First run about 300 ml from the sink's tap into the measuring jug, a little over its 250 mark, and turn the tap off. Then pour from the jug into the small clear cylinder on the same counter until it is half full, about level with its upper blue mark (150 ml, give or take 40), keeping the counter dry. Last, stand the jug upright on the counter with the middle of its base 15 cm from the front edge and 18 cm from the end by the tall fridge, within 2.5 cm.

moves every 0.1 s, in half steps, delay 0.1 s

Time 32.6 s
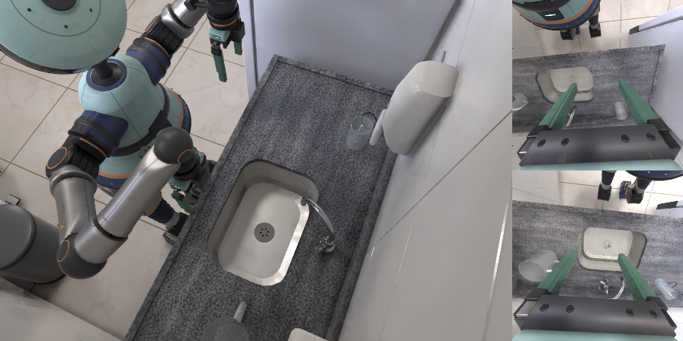C565 R460707331500600501540499592080e412680289 L479689409500600500540500592080e482663472

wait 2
R501500498500504500500
R503502499500508500500
R505502497500514500500
R508504496500520500500
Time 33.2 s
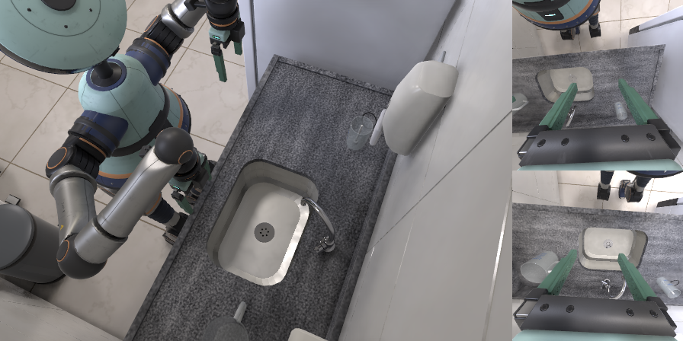C565 R461708330500600501545499589080e412680289 L479689409500600500540500592080e482663472

R508504494500526500500
R509504492500532500500
R511506491500538500500
R514508490500544500500
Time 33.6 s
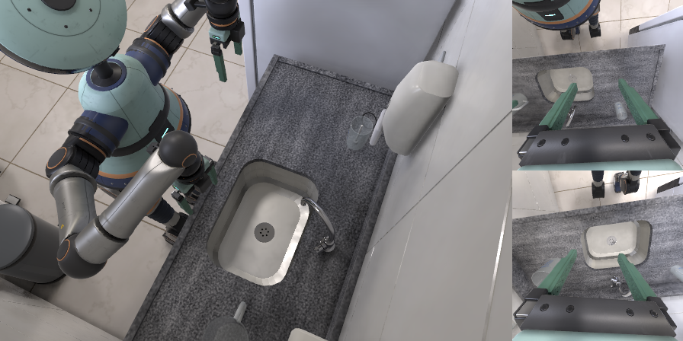C565 R463709329500600500565500576080e412680289 L479689409500600500540500592080e482663472

R515508488500548500500
R515508486500552500500
R518510485500556500500e506508500
R518512483500560500500
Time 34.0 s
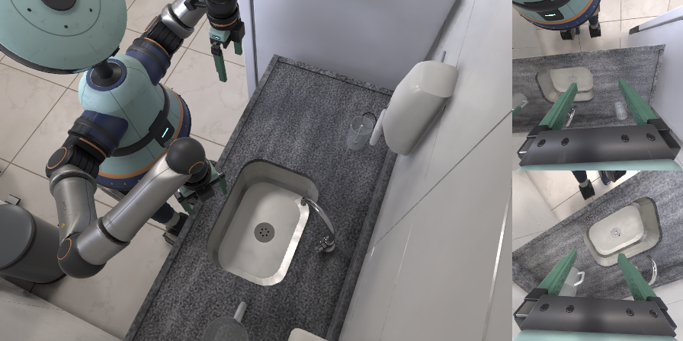C565 R466711326500600501589500545080e412680289 L479689409500600500540500592080e482663472

R519512481499564502500
R520512477497570501500
R520514477498574499500
R518516477498576499500
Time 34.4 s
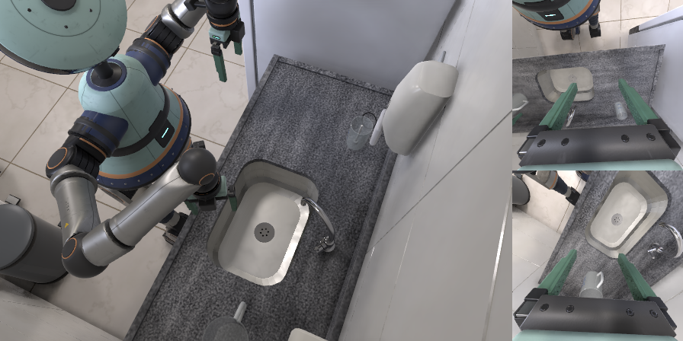C565 R471714321499600500600501495080e413681290 L479689409500600500540500592080e482663472

R519516475496578499500
R520516473496582499500
R520516471496584499500
R519518468496584499500
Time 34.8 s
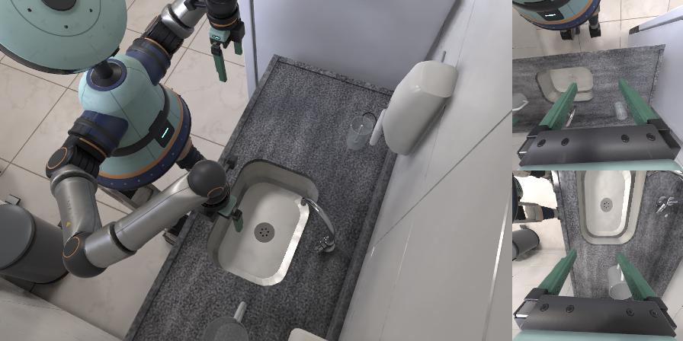C565 R475717315499600498579499439080e414681290 L479689409500600500540500592080e482663472

R518518466494586498500
R516520465494588498500
R516518465492586497500
R514518465493584496500
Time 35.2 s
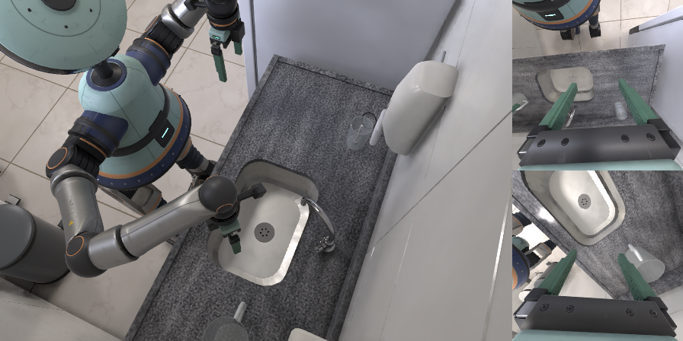C565 R478721308498600495526495404080e415681290 L479689409500600500540500592080e482663472

R515518463491584495500
R513518462491586495500
R510518463491584495500
R508516463492580493500
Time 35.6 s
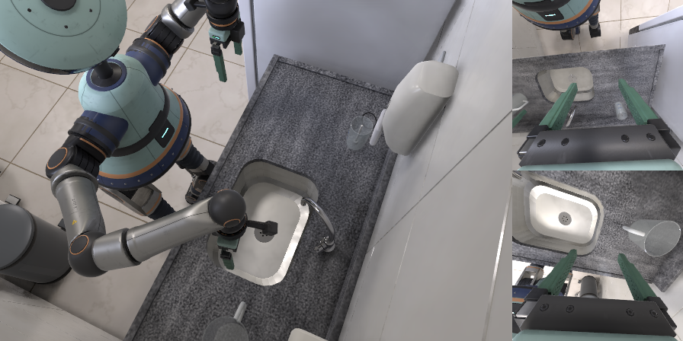C565 R481725300496599490463490408080e416682290 L479689409500600500540500592080e482663472

R508516463492578493500
R506516464490576492500
R505516466490570492500
R505514466490568492500
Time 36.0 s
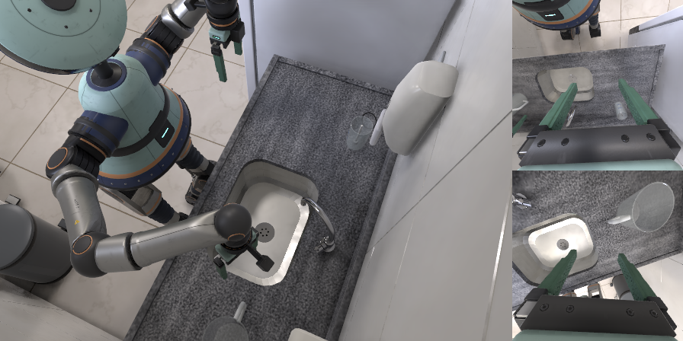C565 R482729292495599486419488442080e416683290 L479689409500600500540500592080e482663472

R503512465492566493500
R502510469492560493500
R501510471490556492500
R501510473490552492500
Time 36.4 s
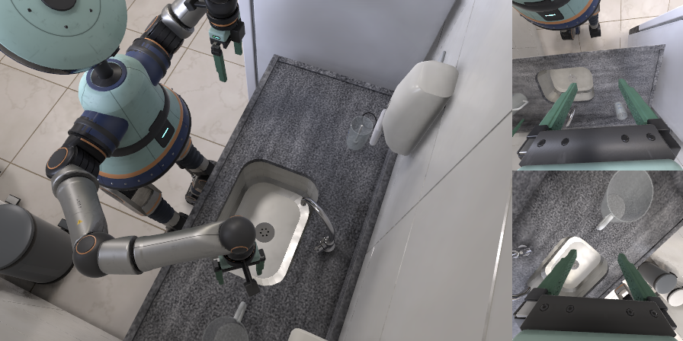C565 R483731285493598482401491486080e417684290 L479689409500600500540500592080e482663472

R500508475492546493500
R499506477492542493500
R500506481494536494500
R499506483495530496500
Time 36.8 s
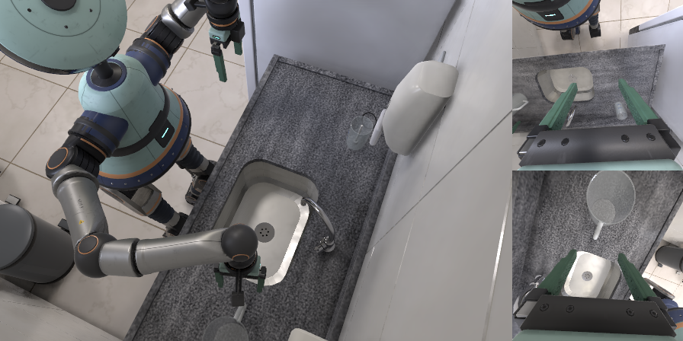C565 R483733280492598479402496518080e417684290 L479689409500600500540500592080e482663472

R499504485495526496500
R499504489495520496500
R500502494497514497500
R499502496498508499500
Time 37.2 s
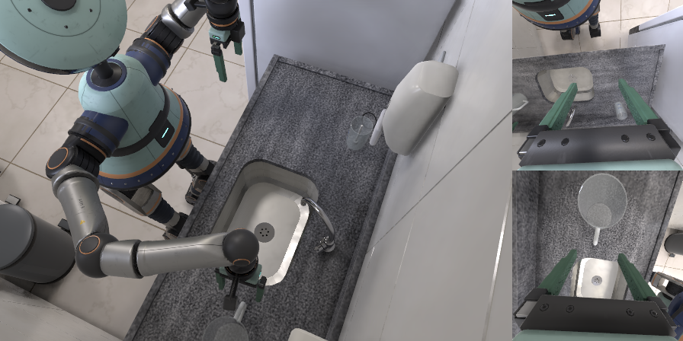C565 R483734278491597478406499534080e417685290 L479689409500600500540500592080e482663472

hold
R500500500
R500500500500500500500
hold
R500500500500500500460
R499512497500502500460
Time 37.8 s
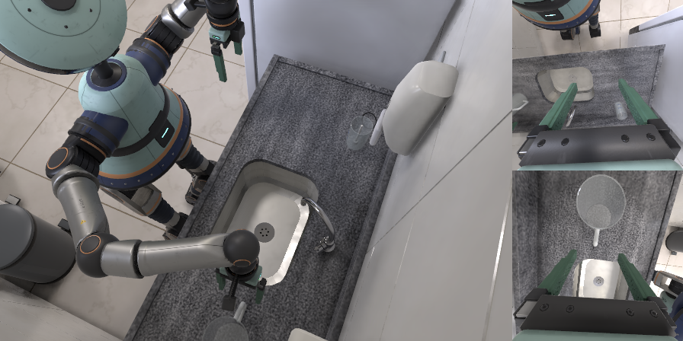C565 R483734277491597477406499535079e418685290 L479689409500600500540500592080e482663472

R498528493498502499461
R496550486496502501500
R494566479493504502500
R495576477493504502500
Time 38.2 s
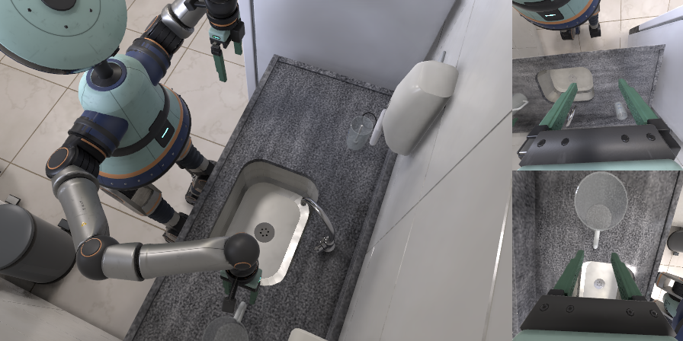C565 R482742275490596475407500537043e417689289 L479689409500600500540500592080e482663472

R497576478493504502500
R494576479492504504500
R492578478492504504500
R494568481
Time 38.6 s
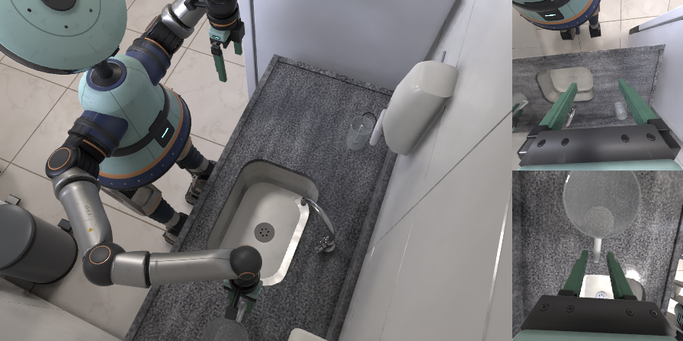C565 R481758270487595470408500540036e418696287 L479689409500600500540500592080e482663472

R494556485498502499500
R497542491
R498532493
R499520496
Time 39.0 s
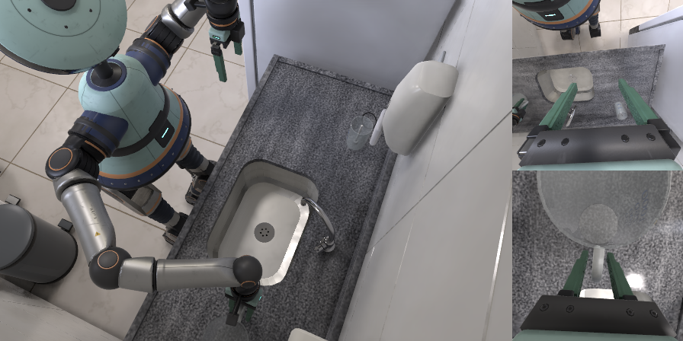C565 R480770268486594469409500541036e418700287 L479689409500600500540500592080e482663472

R499508497
hold
hold
R500500500500500500464
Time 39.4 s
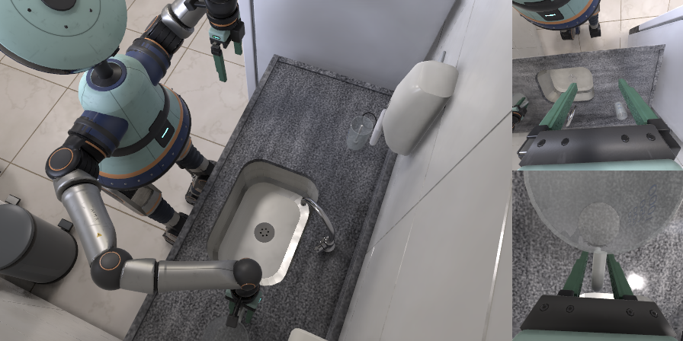C565 R480771267486594469409500541036e418701287 L479689409500600500540500592080e482663472

hold
hold
hold
hold
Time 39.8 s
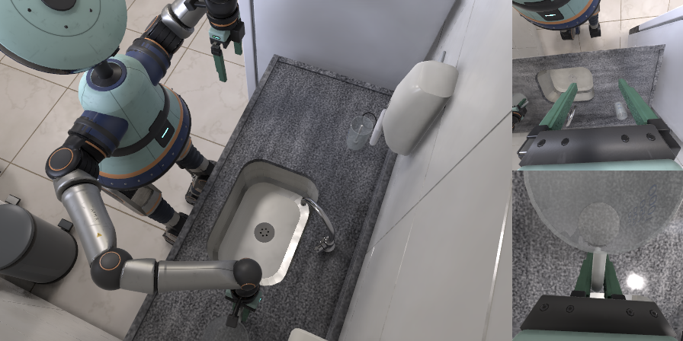C565 R480771267486594469409500541012e418701287 L479689409500600500540500592080e482663472

hold
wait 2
R503484505
R506468515
R509458530
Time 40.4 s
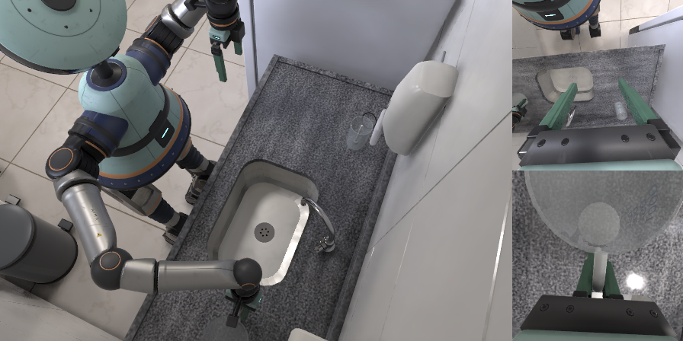C565 R481769268486594469409500541011e418700287 L479689409500600500540500592080e482663472

R511458544e511474510
R511468544e513474513
R510480533e513486511
R505490516499500502500
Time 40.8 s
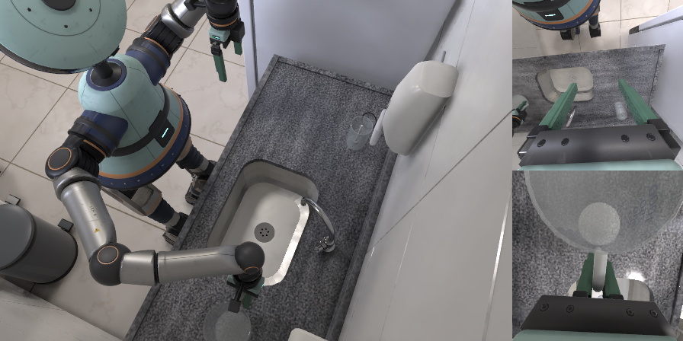C565 R483762276486594469409500541011e420695289 L479689409500600500540500592080e482663472

hold
hold
R500500500
R499500504
R501500517500494500500
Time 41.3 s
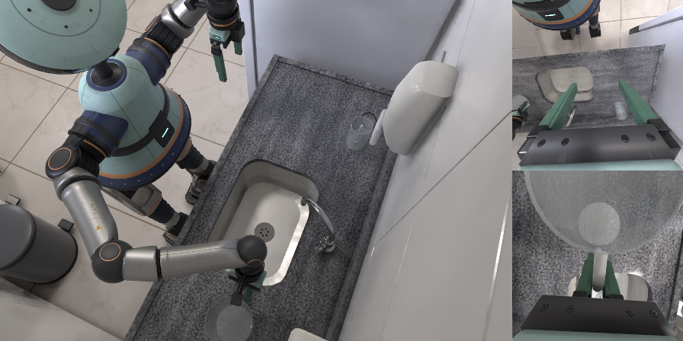C565 R483761278486594469409500541011e421695289 L479689409500600500540500592080e482663472

R503500535500484500500
R503500560500476500500
R505500580500470500500
R506500589500464500500
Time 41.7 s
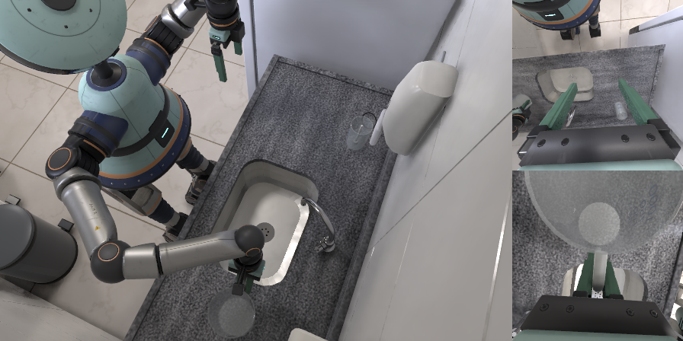C565 R483761287490594467404500528011e421694289 L479689409500600500540500592080e482663472

R504502588500464500500
R504502588500464500500
R506502589500464500500
R507500587499464502500
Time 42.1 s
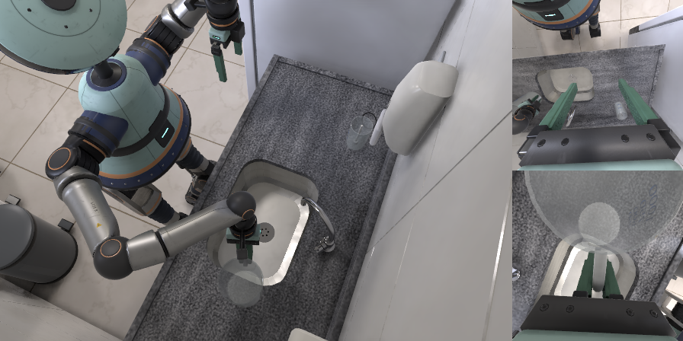C565 R484762307500594466400500501011e424693292 L479689409500600500540500592080e482663472

R506500584499462502500e526490523
R505500580500462500500e522488522
R506500578502464501500
R508500578502464501500
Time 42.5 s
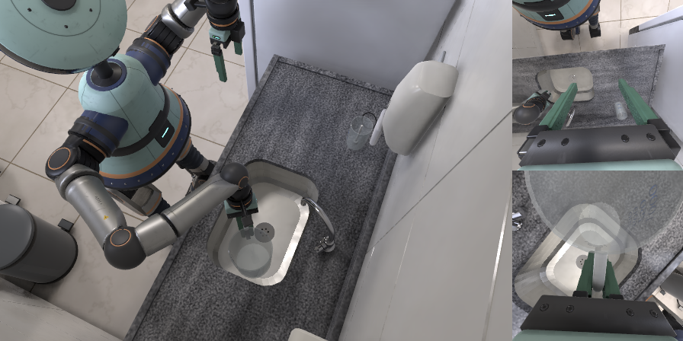C565 R485762325509594467404500473011e430691297 L479689409500600500540500592080e482663472

R508500578500464500500
R508500577500464500500
R511506575500464500500
R511530567501468498500
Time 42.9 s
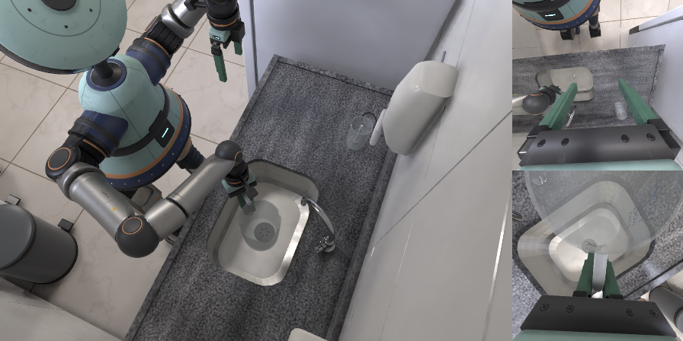C565 R487762342517594471415499448011e436691304 L479689409500600500540500592080e482663472

R513556557501472498500
R511578535500484500500
R511590518500494500500e523544520
R512592508e519544519
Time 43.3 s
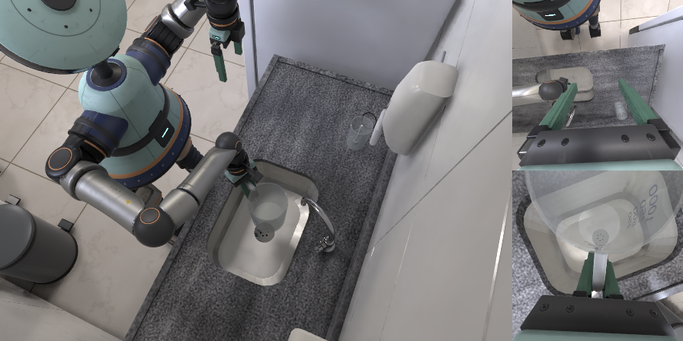C565 R489776352522594474425499434011e442699309 L479689409500600500540500592080e482663472

R520590504
R530580504
R541570503
R547562503
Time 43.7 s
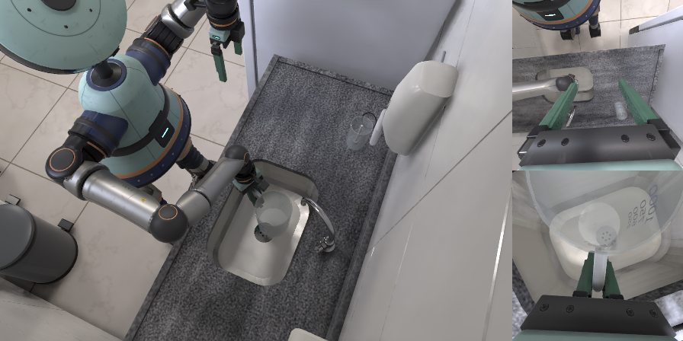C565 R495794353522594474425499434011e446710315 L479689409500600500540500592080e482663472

R548558501
R537556502
R522552503
R508542503
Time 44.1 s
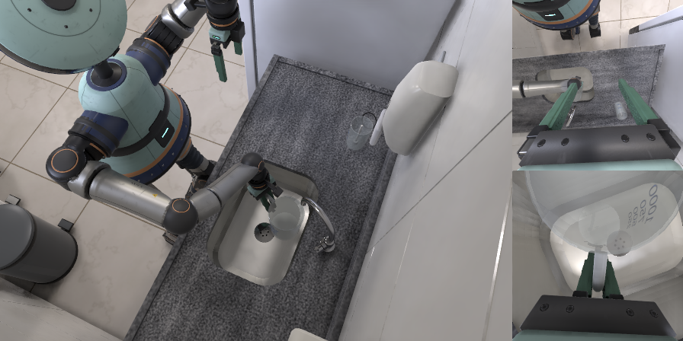C565 R503807354522594474425499434011e448720322 L479689409500600500540500592080e482663472

R502530501
R500516500
hold
hold
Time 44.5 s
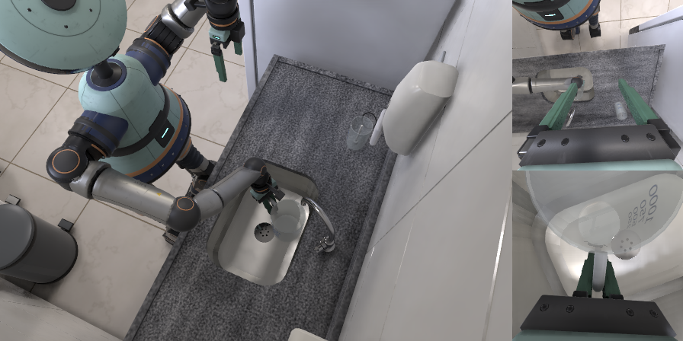C565 R504813354523594474425500434011e448722323 L479689409500600500540500592080e482663472

R500500500500500500522 L505506504500494500500
L513510506501486503500e494498513
L522516511501476504500e489494520
R500496500 L527518515501470504500e487494525
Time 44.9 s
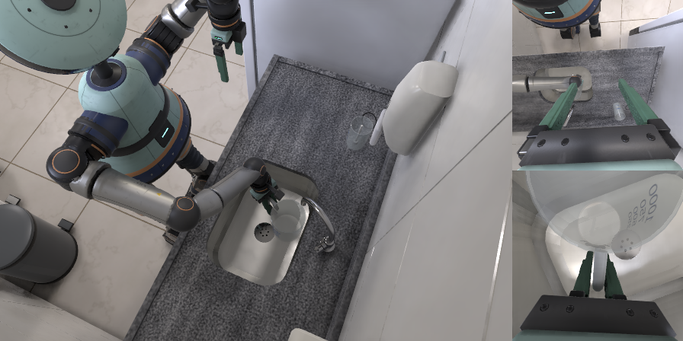C565 R504813354523594474425500434026e448722323 L480690410499600500534500594080e481662475

R498480499 L528522518503466505500e487496525
R498460499 L528522518501464504500e493502521
R497436501 L528522516500464506500e502510520
R497416503 L528524516500464506500
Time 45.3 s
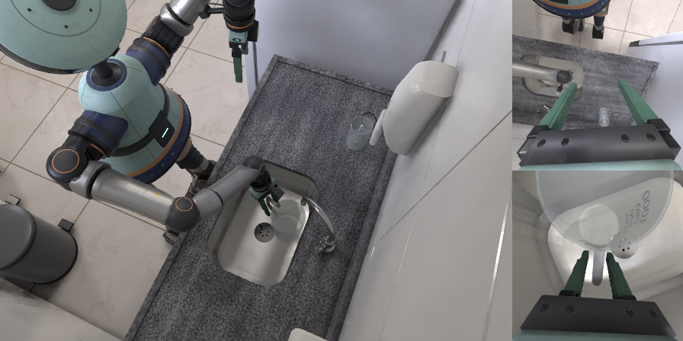C565 R504807354523594474425500434033e448717321 L487695413495600500508500600080e480663479

R497408503 L527526513500464506500
R497404503500498500500 L526526511501464504500
R500406494500494500500e491442482 L525526508499464504500
R504408480500488500500e482440473 L523528506498464506500
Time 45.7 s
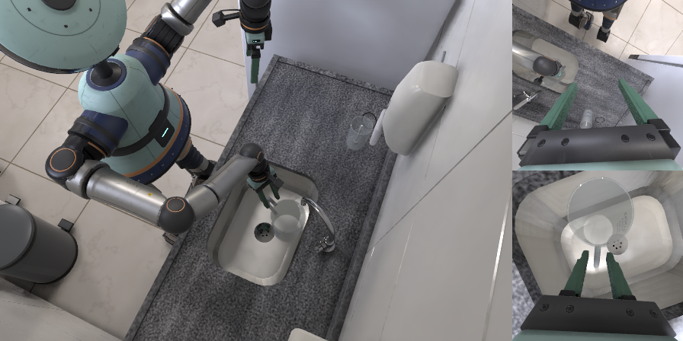C565 R503786355524594475426501433033e446705317 L493701416490600498481500598080e481666483

R514418465498478499500 L522532503498464506500
R523430449496470499500 L522534499498464506500
R531448439497466497500 L518534496498464506500e501508511
R534460435497466497500 L517536493499466504500
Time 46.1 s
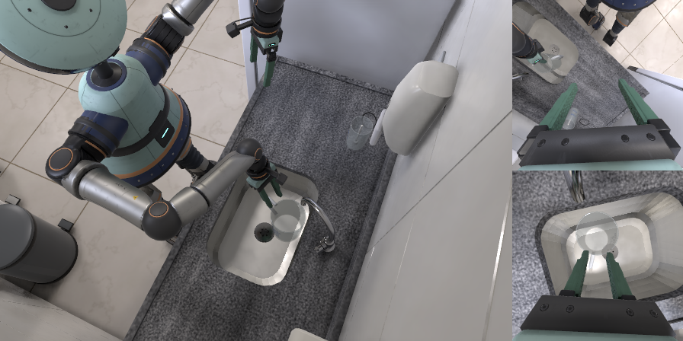C565 R507770346529593478439500421033e440696308 L497708417487599493455500589080e482669485

R534464435497466497500 L514536490497466503500
R535464438497464495500 L515538488496464505500
R535462438497464495500 L516538489496464505500
R534462437497464495500 L515538488495464503500
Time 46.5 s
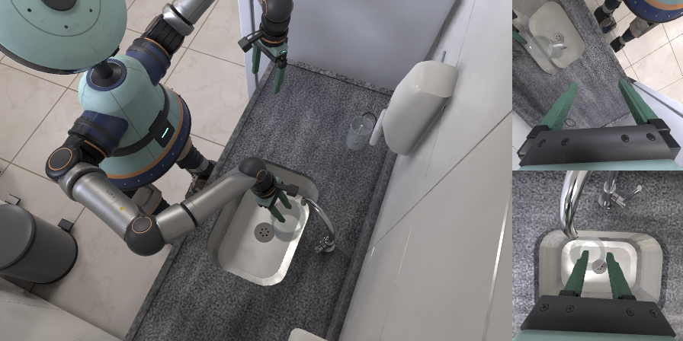C565 R515761332537592485462500408033e434695300 L501716415486598488433499574080e483672487

R533464439499464496500 L515538488495464503500
R533466439499464496500 L515538486495464503500
R531468439497464495500 L516540484495464503500
R528474440499466496500 L517540487495464503500
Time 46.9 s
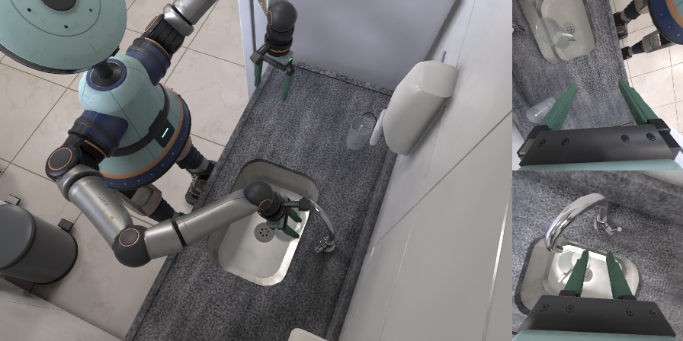C565 R522754319542590495488500401033e430696296 L504724412488597481415500553080e484675489

R532498454499474496500 L517540487495464503500
R536522468499482496500 L517540487495464503500
R532536485499490497500 L515540486493464502500
R525540496 L515540486494464500500
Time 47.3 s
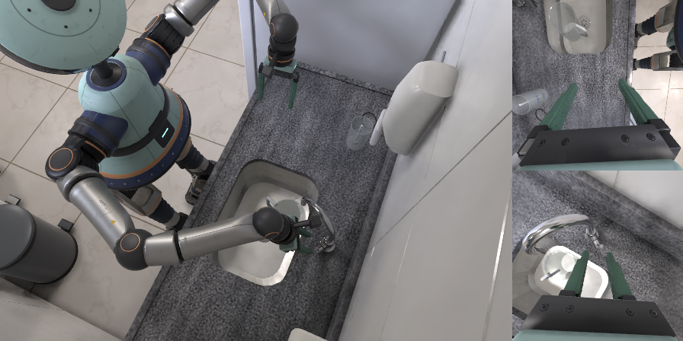C565 R529755310545589503505500400033e432701298 L508733409492596475404500528080e484678490

R521538501 L516540489494464500500
R517532499500500500500 L519540487494464500500
R510518501 L518540489494464500500
L516538489494464500500
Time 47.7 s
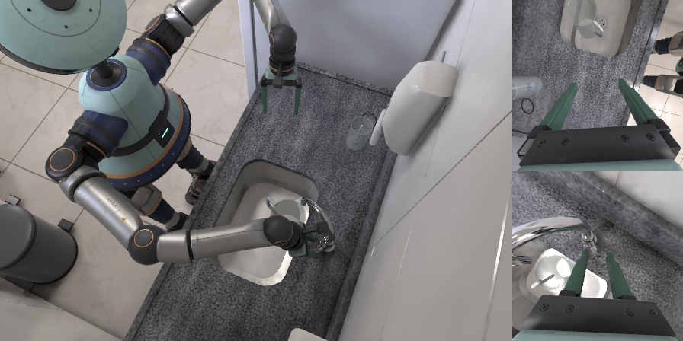C565 R533762310545589503506500400033e436705301 L512742406500595469400500501080e485681491

L517538487494464500500
L518540485494466498500
L517538487496466499500e509510492
L516532491496468499500
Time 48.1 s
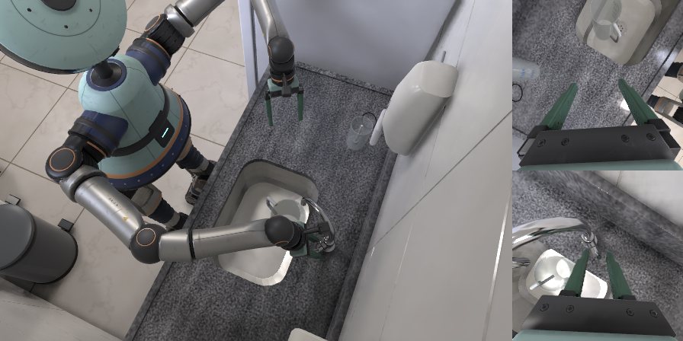C565 R534762310545589503506500400033e436705301 L516750403509594466403500475080e487683490

L515524494496476499500
L509518497496484499500
hold
L500502500
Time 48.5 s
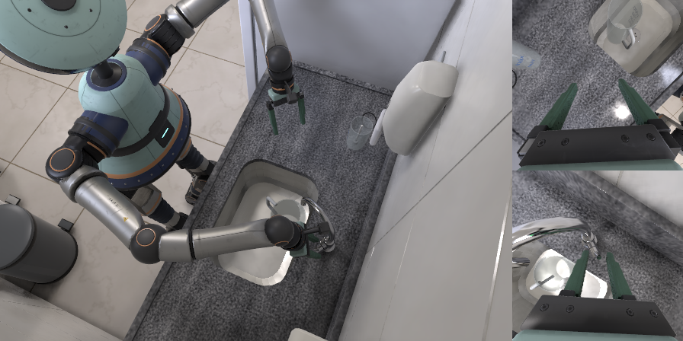C565 R533762310545589503506500400033e436705301 L518755402515593466409500459080e488683489

hold
hold
R500500500500500500466
hold
hold
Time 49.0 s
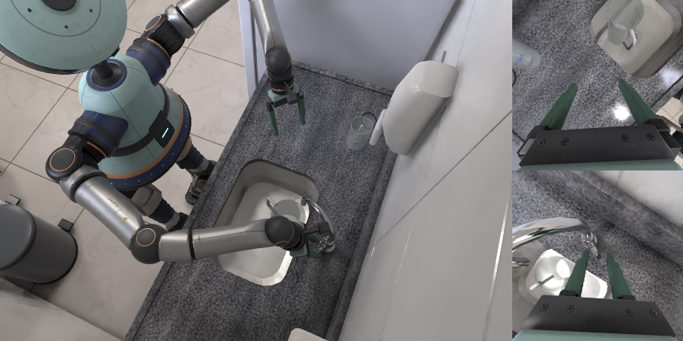C565 R533762310545589503506500400024e436705301 L518755402515593466409500459080e488683489

hold
hold
hold
hold
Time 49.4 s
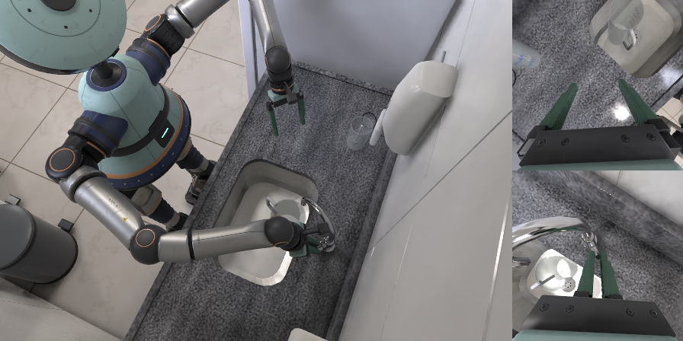C565 R533762310545589504506501400009e435705300 L518755402515593466409500459080e488683489

hold
R502500501487500494500
R499500502478500489500
R498500506472500484500
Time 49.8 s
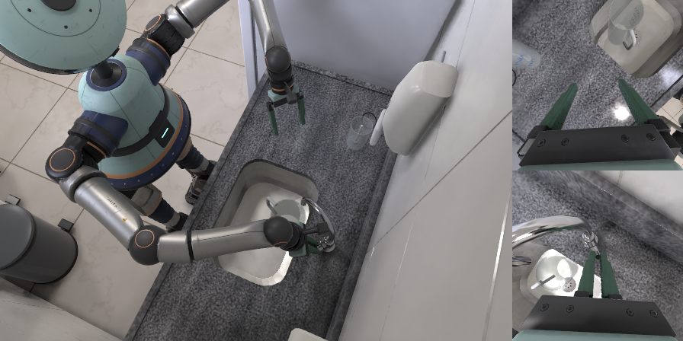C565 R533762311548588500506497400009e433704298 L518755402515593466409500459080e488683489

R496500507468502483500
R495502509465500480500
R496502507463500479500e499480502
R496502507463500479500
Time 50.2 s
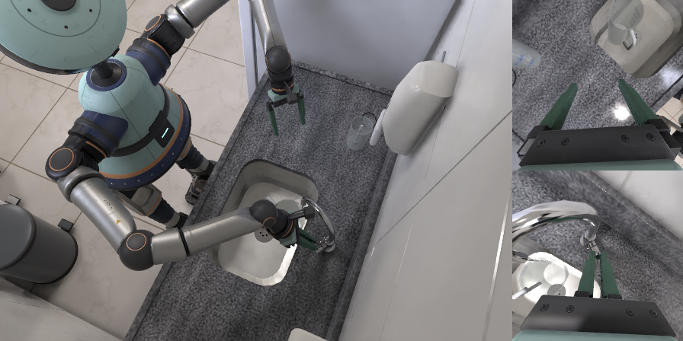C565 R531763313560578483504476403009e431700296 L518755402515593466409500459080e488684489

R496502505465502480500
R498502506465502480500
R498502506465502480500
R499502504466502480500
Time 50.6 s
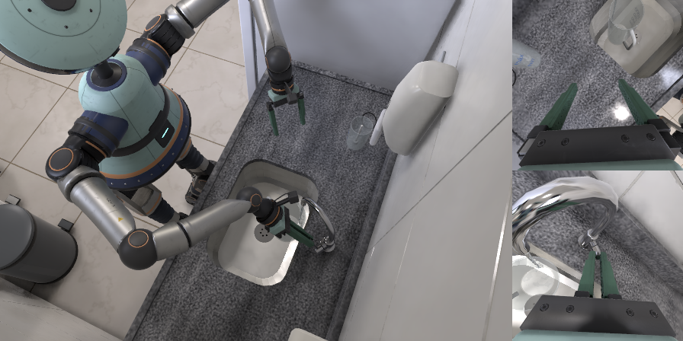C565 R530764315571561466498454411009e432702298 L518755402515593466409500459080e488684489

R499500504468502481500
R502498501478502489500
R503494499
hold
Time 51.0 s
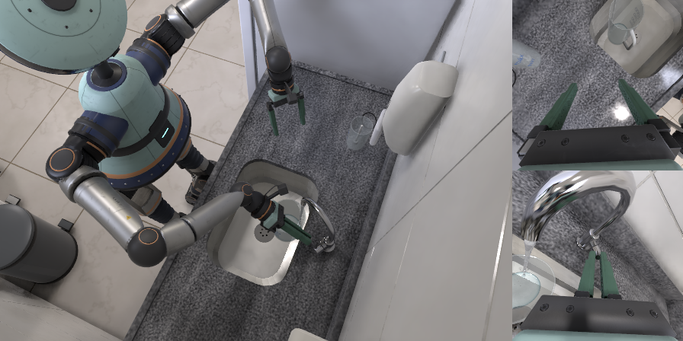C565 R529765316577548458493441419009e434705299 L518755402515593466409500459080e488683489

hold
hold
hold
hold
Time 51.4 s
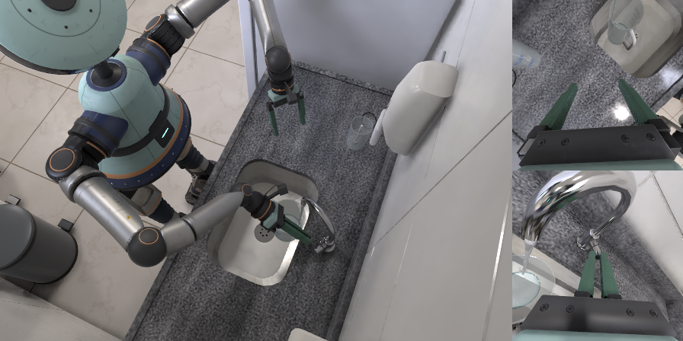C565 R529765316577548458493441419009e434705299 L518755402515593466409500459080e488683489

hold
hold
hold
hold
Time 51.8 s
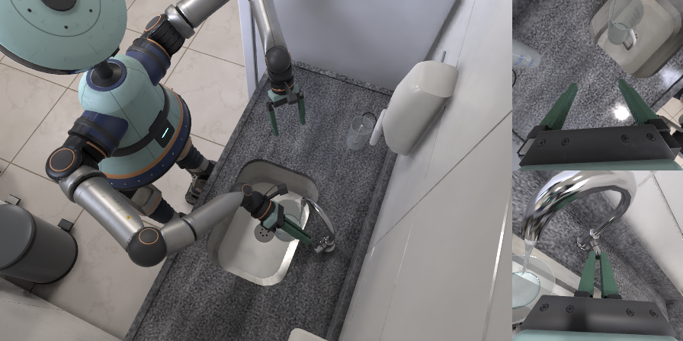C565 R529765316577548458493441419009e434705299 L518755402515593466409500459080e488683489

hold
hold
hold
hold
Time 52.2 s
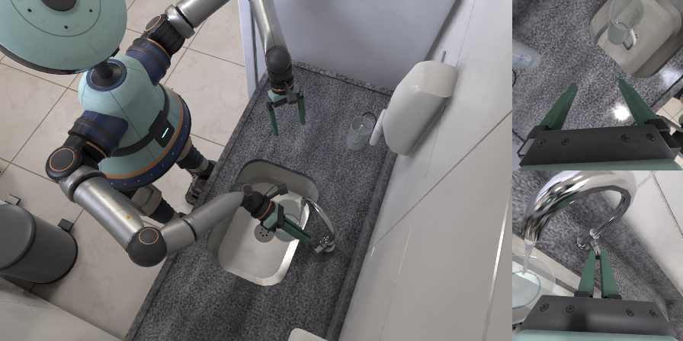C565 R529765316577548458493441419009e434705299 L518755402515593466409500459080e488683489

hold
hold
hold
hold
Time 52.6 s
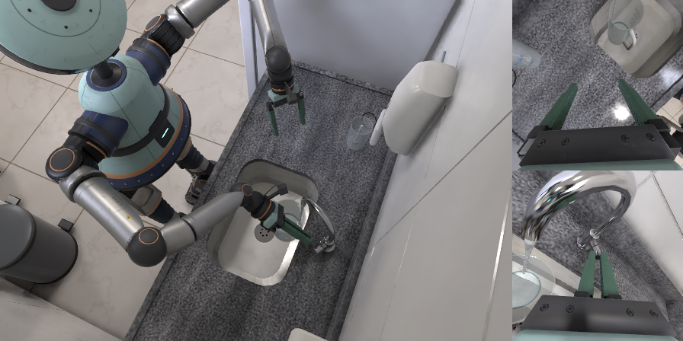C565 R529765316577548458493441419009e434705299 L518755402515593466409500459080e488683489

hold
hold
hold
hold
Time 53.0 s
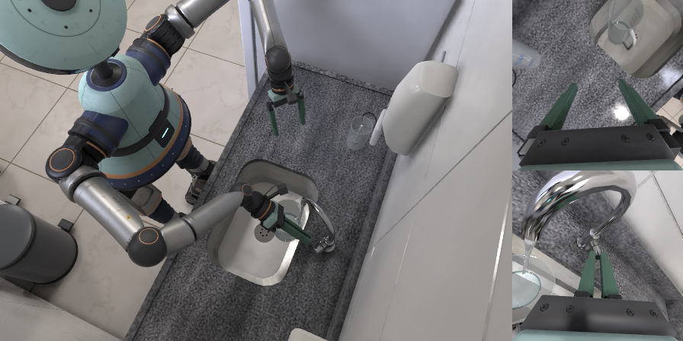C565 R529765316577548458493441420009e434705299 L518755402515593466409500459080e488683489

hold
hold
hold
hold
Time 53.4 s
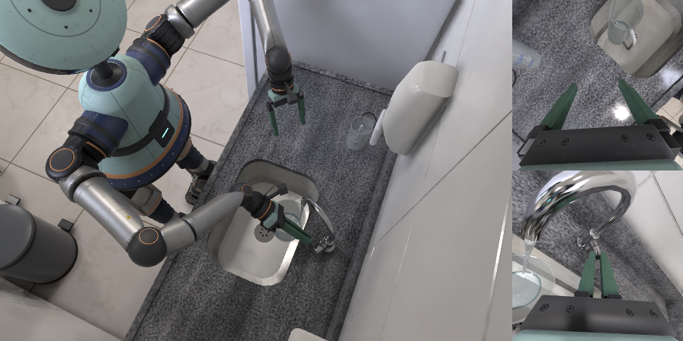C565 R529765316577548458493441420009e434705299 L518755402515593466409500459080e488683489

hold
hold
hold
hold
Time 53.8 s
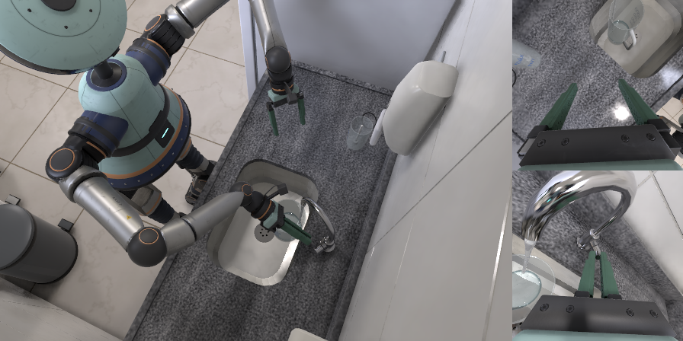C565 R529765316577548458493441420009e434705299 L518755402515593466409500459080e488683489

hold
hold
hold
hold
